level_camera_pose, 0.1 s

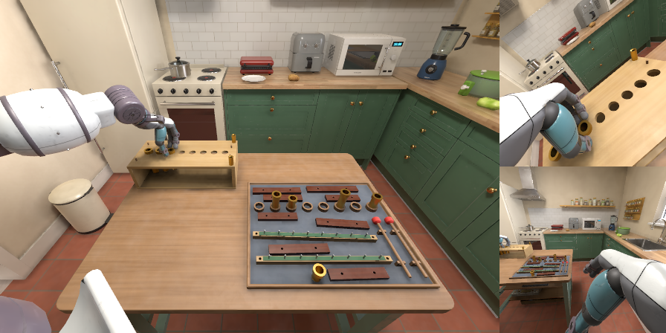R 586 222 -249, -46 83 30, 33 -15 93, 119, tips 21 -13 152, 30 130 154, 6 130 155. L -321 434 677, -1 100 2, -15 1 -99, 36, tips 21 -29 152, 34 -85 154, 9 -85 155. Base. Head 40 38. Camera 1374, 0 61 79, 100 0 0
R646556188454583530533485593119t500500500i500500500m500500500 L420609419499600502485501401036t500500500i500500500m500500500 B500500500 E500500

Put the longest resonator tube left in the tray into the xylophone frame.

L422603419499600502485502401036m500498500
